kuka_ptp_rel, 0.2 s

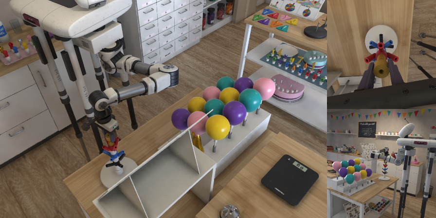R joints -9 96 76 114 78 100 162, 527 -325 1060, 0 0 -100, -100 -1 0, 30. Torso joints 686. Base. Camera 1250 -767 2004, -47 54 -70, 78 63 -5

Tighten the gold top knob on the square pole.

PTP_REL {A1 0.03, A2 -0.09, A3 0.01, A4 -0.25, A5 -0.22, A6 0.09, A7 0.46}
GRIP(26.0)
